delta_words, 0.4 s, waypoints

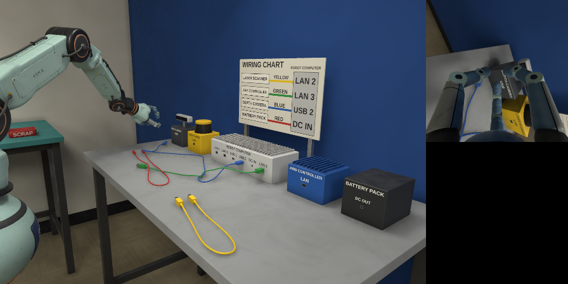R -272 264 1474, 48 49 73, 86 -43 -28, 27, tips 0 -21 147, 19 10 147, -19 11 147. Base. Camera 381, 0 24 97, 100 0 0

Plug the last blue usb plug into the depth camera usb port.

R right 30 down 40 near 46 tipnear 17 ccw 18 tipleft 9 close 1i500500500m500500500 B500500500
